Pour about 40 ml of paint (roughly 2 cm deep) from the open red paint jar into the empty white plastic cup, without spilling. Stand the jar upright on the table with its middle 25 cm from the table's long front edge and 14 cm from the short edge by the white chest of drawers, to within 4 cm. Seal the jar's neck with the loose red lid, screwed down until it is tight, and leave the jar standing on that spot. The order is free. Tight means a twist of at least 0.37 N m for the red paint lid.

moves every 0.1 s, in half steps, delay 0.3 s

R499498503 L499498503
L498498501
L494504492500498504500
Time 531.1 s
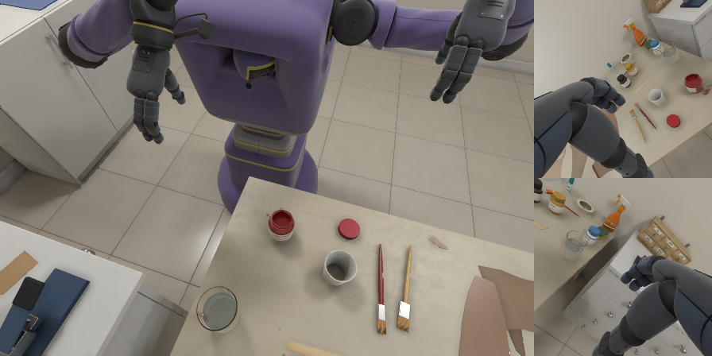C556 R455587345500600501468501405082t517489604i526592607m507592607e400581393 L574569349499600499532501595082t517511604i526408607m507408607e626578398

L488514477500494511500
L482528460499492518500
L475542445499490522500
L468556433499486527500
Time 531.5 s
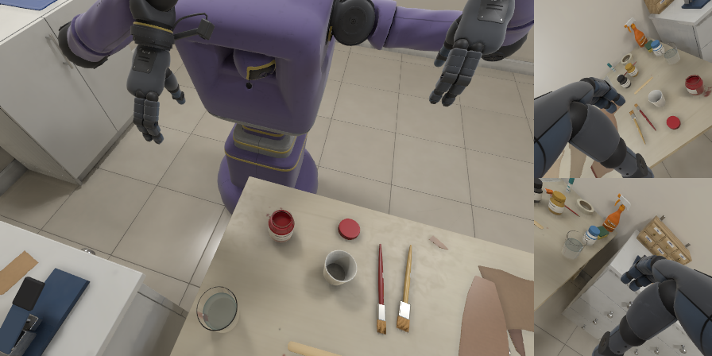C556 R455587345500600501468501405082t517489604i526592607m507592607e400581393 L573570348497600499531502595082t517511604i526408607m507408607e626578397

L460568426500482530500
L455580424500482535500
L451594425499482538500
L447604432500482539500e483578490
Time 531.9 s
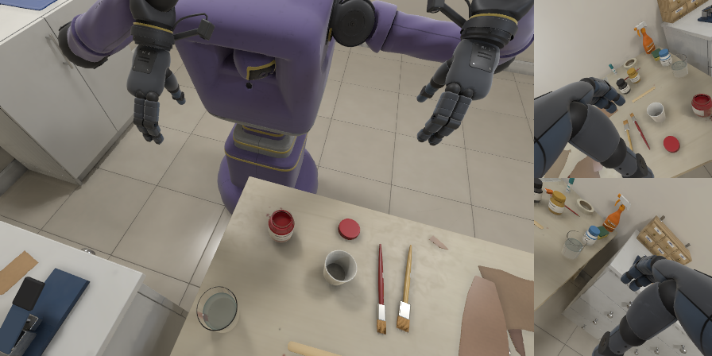C556 R455588345500600501468501405082t517489604i526592607m507592607e400581393 L566581334479598498521506598082t517511604i526408607m507408607e625586394

L444610444500482539500e481576497
L440614459502484539500e480576505
L438614475502486539500e475576507
L437608491501488537500e476572515
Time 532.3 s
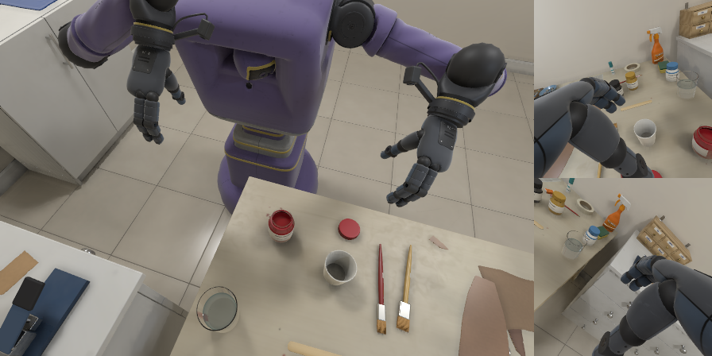C556 R455587345500600501468501405082t517489604i526592607m507592607e400581393 L555603318453588495505509599082t517511604i526408607m507408607e622599392

L438600504502492534500e477566517
L441584515500496530500e478558519
L444572523502498528500e478552519
L451556528502498523500e480542518
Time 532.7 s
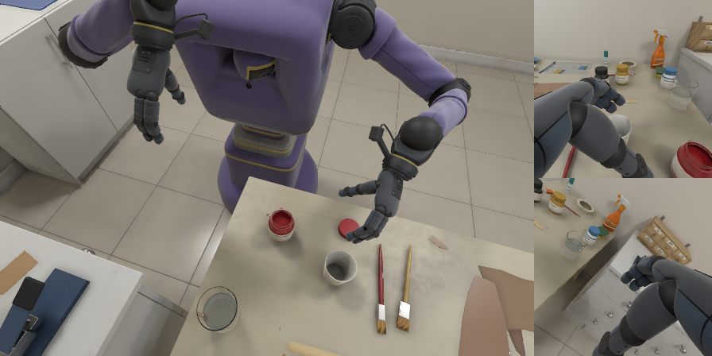C556 R455587345500600501468501405082t517489604i526592607m507592607e400581393 L540627313431572491494506600082t517511604i526408607m507408607e618615394

L463542525502498519500e483532516
L474528520502500514500e487524510
L484514514501500508500e491514504
hold
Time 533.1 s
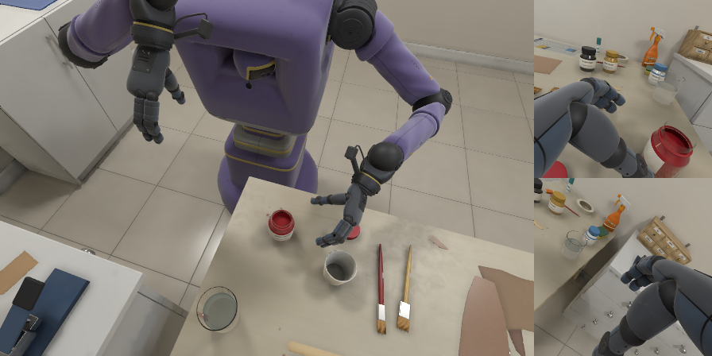C556 R455587345500600501468501405082t517489604i526592607m507592607e400581393 L529642317418557491491503600082t517511604i526408607m507408607e614626399

L497496503
hold
hold
hold
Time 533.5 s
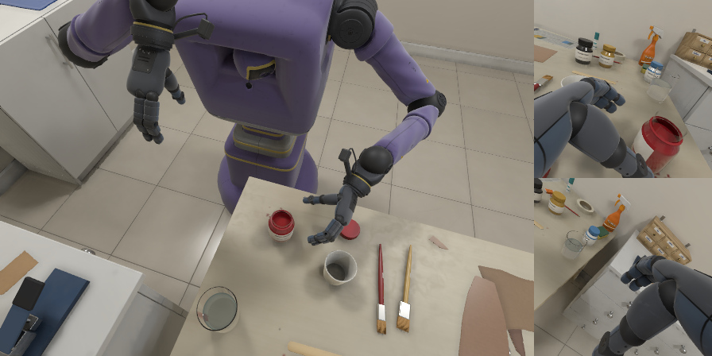C556 R455587345500600501468501405082t517489604i526592607m507592607e400581393 L526645319415552491491501600082t517511604i526408607m507408607e612629401

hold
hold
L500494504
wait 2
L499496503
hold
L493500503
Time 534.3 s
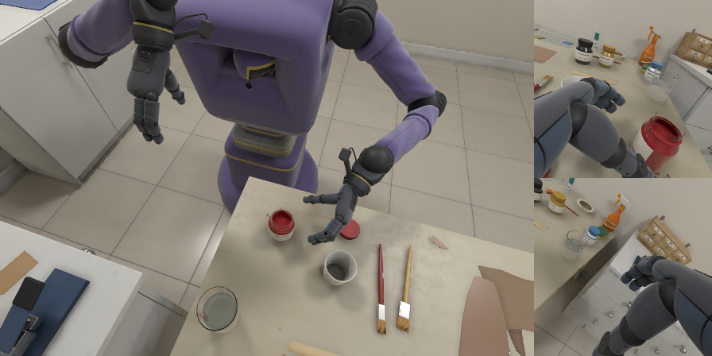C556 R455587345500600501468501405082t517489604i526592607m507592607e400581393 L526645319415553491491501600082t517511604i526408607m507408607e612629401

L481508502
L468518501
L454524501
L447526500
L451522498
L461516500
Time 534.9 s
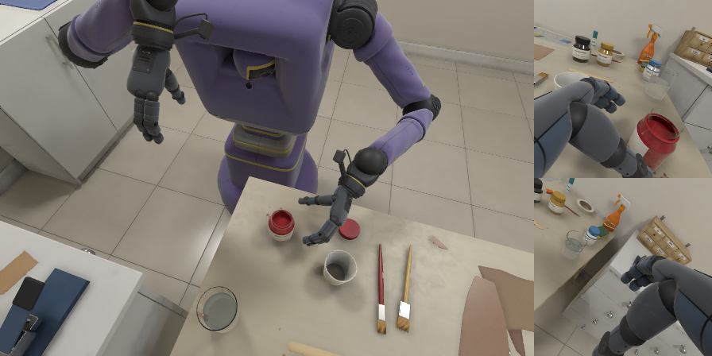C556 R455587345500600501468501405082t517489604i526592607m507592607e400581393 L522647319415553491491501600082t517511604i526408607m507408607e609633400

L470510500
L478506501
L489500500
hold
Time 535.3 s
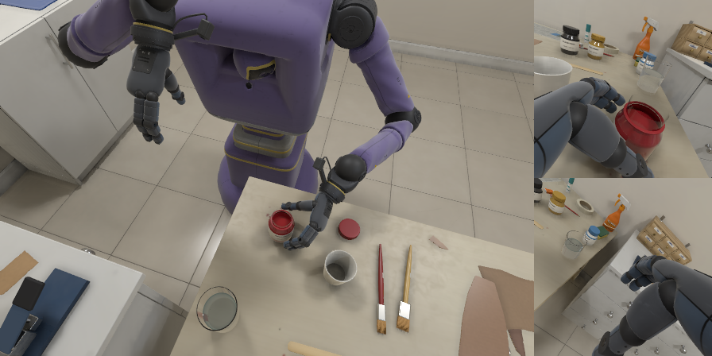C556 R455587345500600501468501405082t517489604i526592607m507592607e400581393 L512652319415553491491501600082t517511604i526408607m507408607e599641399

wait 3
L501498502
hold
L501498502
hold
hold
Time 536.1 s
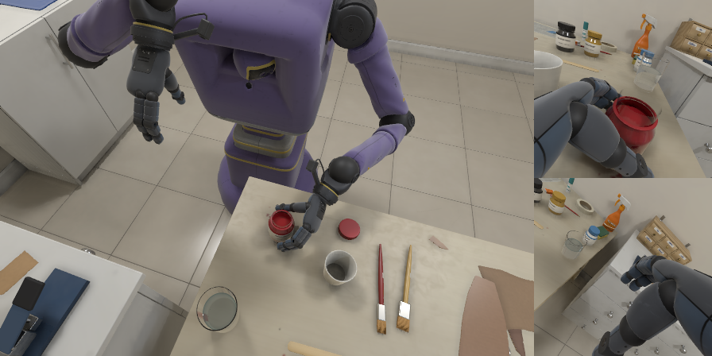C556 R455587345500600501468501405082t517489604i526592607m507592607e400581393 L509654318415553491491501600082t517511604i526408607m507408607e596643398

Lt500497501i500504500m500504500
Lt500489501i500512500m500512500
Lt500489501i500512500m500512500
Lt500487501i500512500m500512500
Lt500489500i500512500m500512500
Li500512500m500512500
Lt500498500i500505500m500501500
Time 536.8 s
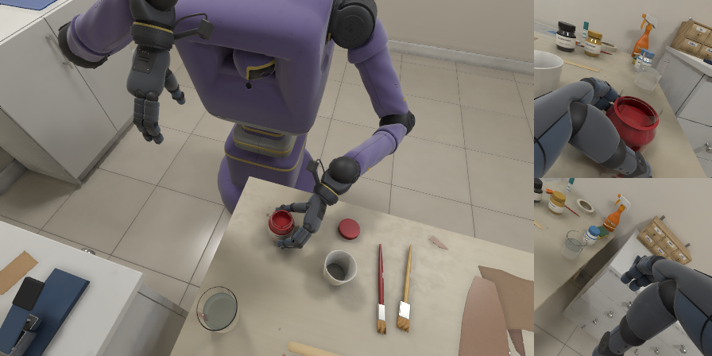C556 R455587345500600501468501405082t517489604i526592607m507592607e400581393 L510654318415553491491501600069t517502606i526417607m507417607e596643398

Lt500486500i500507499m500503500
Lt501473498i500514497m500506499
Lt502467496i500520496m500509499
hold
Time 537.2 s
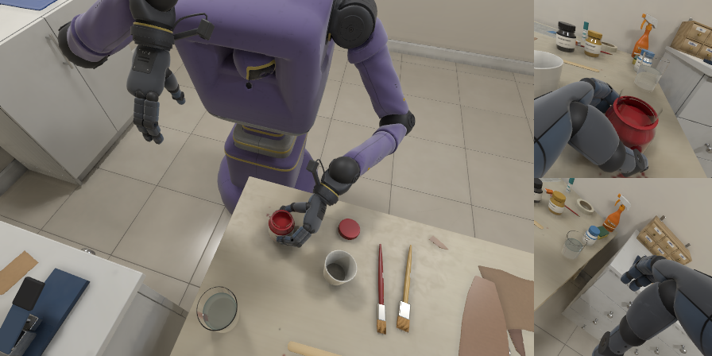C556 R455587345500600501468501405082t517489604i526592607m507592607e400581393 L510654318415553491491502600057t517498606i526426607m507426607e596643398

Lt501468494i500522495m500512498
hold
L499482503
L500464504
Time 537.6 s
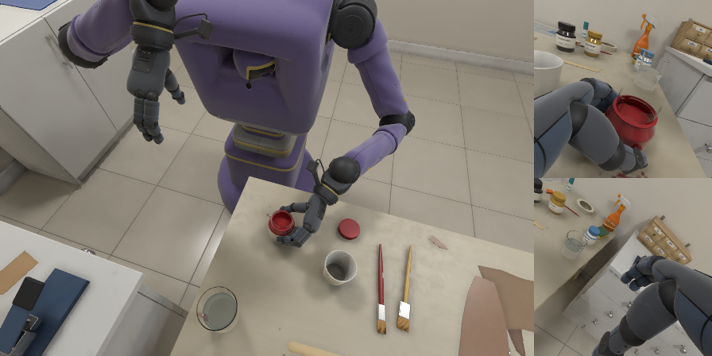C556 R455587345500600501468501405082t517489604i526592607m507592607e400581393 L510654318415553491491502600054t518495606i526425607m507425607e596643398

L499438503
L499420503
L501420502
L501434502
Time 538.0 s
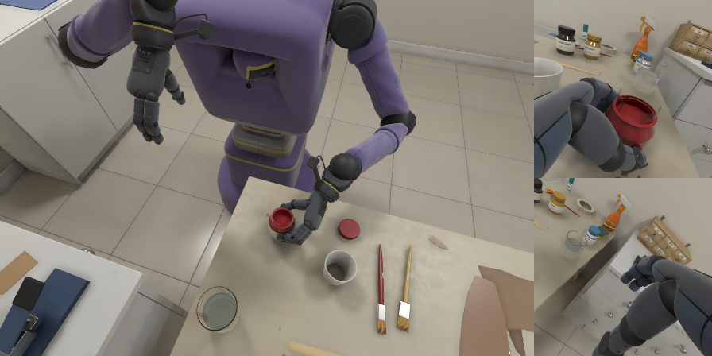C556 R455588345500600502468501405082t517489604i526592607m507592607e400581393 L510649319416553491491501600054t517495606i526426607m507425607e597643398

L501458502
L499482503
hold
hold
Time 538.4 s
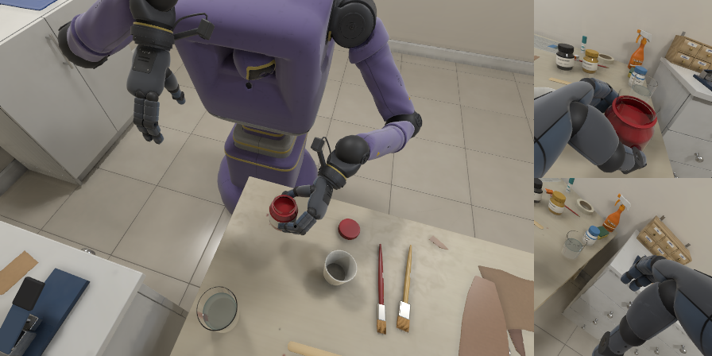C556 R455587345500600501468501405082t517489604i526592607m507592607e400581393 L510634319415553491491502600053t517495606i526426607m507425607e598639392

hold
hold
L499496503
L498496501
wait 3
L512492492496500495500
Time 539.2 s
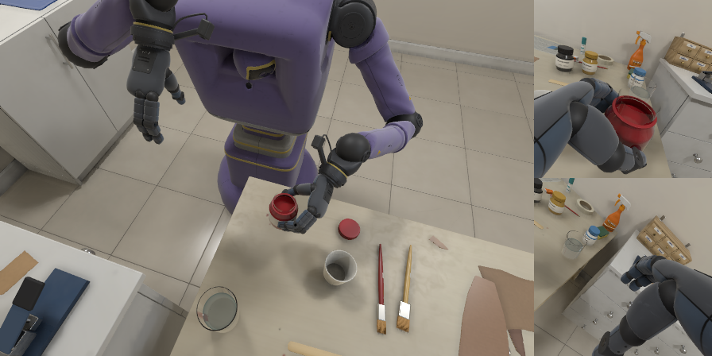C556 R455587345500600501468501405082t517489604i526592607m507592607e400581393 L510634318415553491491501600053t517495606i526426607m507425607e598639391

L530488478491500491500
L547488464487498486500e528464485
L557488455486498482500
L563486450485498481500
